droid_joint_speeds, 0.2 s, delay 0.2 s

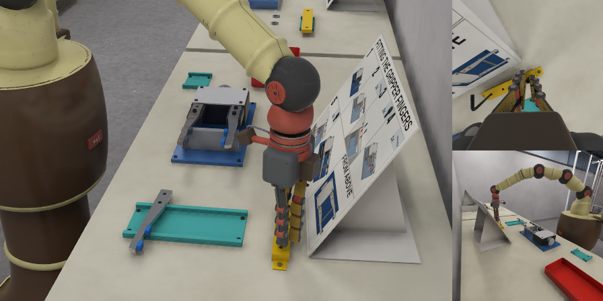R joints 22 57 15 47 0 61 -12, 775 -296 49, 0 0 -100, -17 -98 0, 9. Torso joints 254. Base. Camera 984 -1097 691, -32 80 -50, 93 36 -1

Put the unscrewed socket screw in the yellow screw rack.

[0.00, 0.03, -0.01, -0.02, 0.00, 0.00, 0.00, 0.95, 0.000, 0.000, 0.000, 0.00]
